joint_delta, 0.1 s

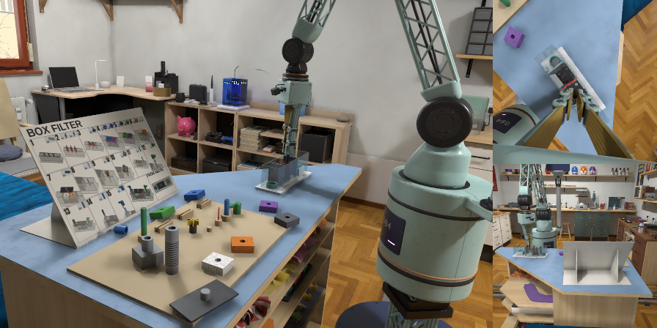R joints 38 21 138 3 21 -49, 412 -294 130, 1 1 -100, 14 -99 -1, 10. Torso joints 31. Base. Camera 751 1014 465, -14 -95 -29, -99 13 6

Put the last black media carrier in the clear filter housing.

R500515508503475497490 B500500500
